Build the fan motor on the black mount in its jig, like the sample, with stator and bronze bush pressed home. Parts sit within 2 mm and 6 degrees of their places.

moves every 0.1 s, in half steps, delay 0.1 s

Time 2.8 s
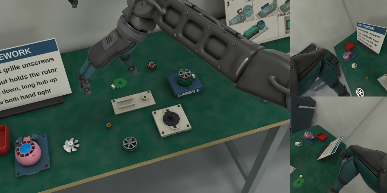C550 R458632466500600500404500472096t515488623i521606624m504606625r487607622e562582515 L477632383500600500596500528096t515512623i521394624m504394625r487393622e563583323

hold
B498500504
B493500515
B486500530
B479500544
B472501556
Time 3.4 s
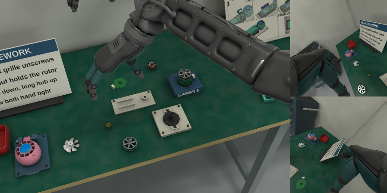C550 R459632457500600500406500465096t515488623i521606624m504606625r487607622e559582514 L484632376500600500594500535096t515512623i521394624m504394625r487393622e575583323

B468503566
B465504573
B464506575
B464508574
B467510571
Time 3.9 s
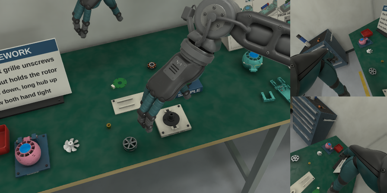C550 R471632427500600500418500442096t515488623i521606624m504606625r487607622e552582507 L516632355500600500581500558096t515512623i521394624m504394625r487393622e617583326

B471510564
B476509554
B482508542
B489506528
B495503512
